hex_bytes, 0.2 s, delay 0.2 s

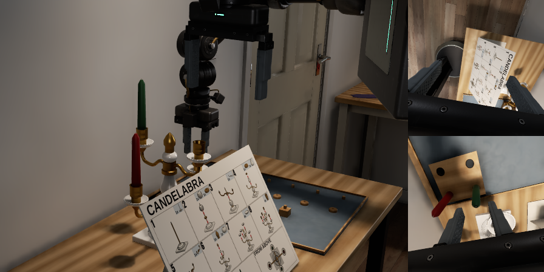R -7 528 1509, 0 100 0, 86 0 -51, 42. L 39 199 872, 0 100 0, -83 1 55, 110. Camera 1507, 1 31 95, 100 -3 0

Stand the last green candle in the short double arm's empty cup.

7FA7F591A8008008009F5800800800800800800000
